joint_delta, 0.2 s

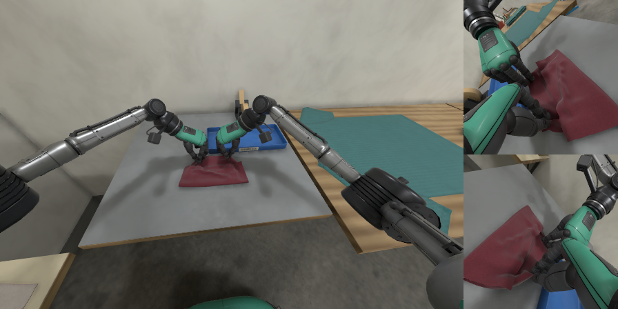R joints 68 27 -48 79 80 -77 -56, 588 -56 35, 14 1 -99, 0 100 1, 0, tips 14 38 125, 23 48 125, 6 49 126, -11 43 56, -22 42 51. L joints 86 28 -78 66 109 -67 -61, 594 49 16, 0 -3 -100, 1 100 -3, 0, tips 15 -38 126, 24 -46 124, 8 -49 127, -10 -40 61, -21 -39 55. Torso joints 183. Base. Camera 176 -11 431, 71 -11 -69, -12 -99 3

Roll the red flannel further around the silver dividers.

R500500500501500500501500t502520494i498493497m499491495r500500500l501499500 L504532497567472531525500t502480492i498505498m497510494r500500497l500500498 B500500500
